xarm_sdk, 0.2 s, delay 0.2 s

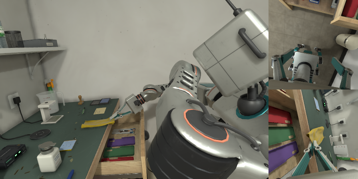R 761 -396 874, 86 21 -46, 47 0 88, 2. L 421 -39 897, -5 0 -100, 0 -100 0, 144. Camera 562 499 1266, 6 -97 -25, -99 -4 -10
right.set_servo_cartesian([761.0, -396.3, 873.8, 117.5, -5.8, 100.6])
right.set_gripper_position(12)
left.set_servo_cartesian([421.4, -39.3, 897.2, -179.9, 2.7, 0.0])
left.set_gripper_position(850)

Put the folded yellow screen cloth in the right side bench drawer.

right.set_servo_cartesian([759.5, -396.3, 873.3, 117.5, -5.7, 100.7])
right.set_gripper_position(3)
